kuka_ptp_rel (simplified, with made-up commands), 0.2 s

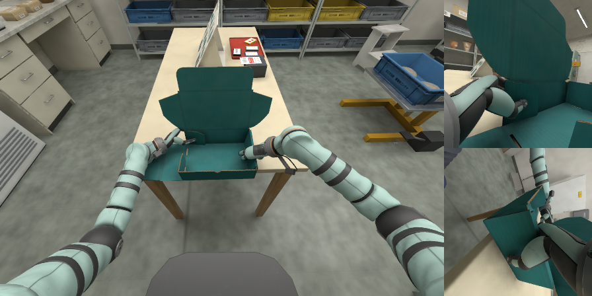R joints 37 40 -35 105 80 -70 -34, 498 -105 806, 42 1 -91, -2 100 0, 14, tips 14 26 104, 17 53 103, 3 53 104. L joints 29 13 2 71 110 -61 -13, 578 109 815, 5 -90 -43, -91 14 -40, 0, tips 18 -37 101, 17 -52 105, 2 -44 102. Torso joints 220. Base. Head 0 45. Camera 150 -1 1334, 59 0 -80, 0 -100 0

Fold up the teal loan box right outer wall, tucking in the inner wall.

R: PTP_REL {A1 -0.03, A2 -0.51, A3 0.70, A4 0.69, A5 -0.05, A6 -1.37, A7 0.96}
R: GRIP(13.8)
R: SET_thumb({thumb_x -0.5, thumb_y -5.1, thumb_z 0.7})
R: SET_index({index_x 0.2, index_y 2.0, index_z 0.0})
R: SET_middle({middle_x 0.0, middle_y 1.9, middle_z 0.1})
L: PTP_REL {A1 -0.12, A2 -0.01, A3 -0.04, A4 0.20, A5 -0.07, A6 0.05, A7 0.05}
